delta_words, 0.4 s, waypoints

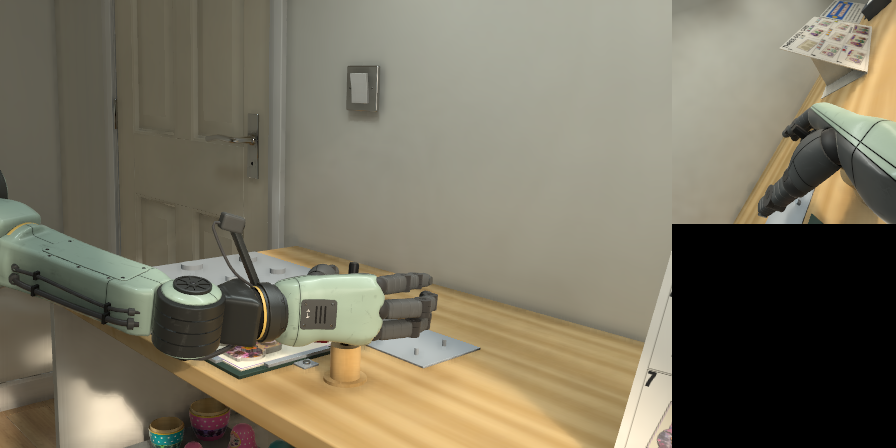R 57 235 906, 40 6 92, 92 2 -40, 107, tips 19 -8 149, 27 115 152, 5 120 150, -17 121 145. Camera 1140, 0 18 98, 100 -3 0

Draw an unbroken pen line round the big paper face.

R left 1 up 1 away 8t500500500i500505498r500500500
